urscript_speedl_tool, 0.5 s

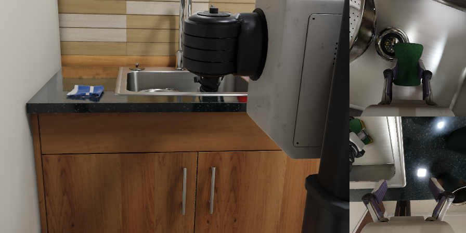R 349 209 1319, 0 100 0, 99 0 11, 96. L 113 444 1420, -15 91 38, 93 0 37, 43. Camera 469, 1 30 95, 100 -3 0

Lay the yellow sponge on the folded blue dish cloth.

speedl(in_tool([0.000, 0.000, 0.000, 0.00, 0.00, 0.00]), a=5) # right
rq_move(0) # right
speedl(in_tool([0.000, 0.000, 0.000, 0.00, 0.00, 0.00]), a=5) # left
rq_move(160) # left
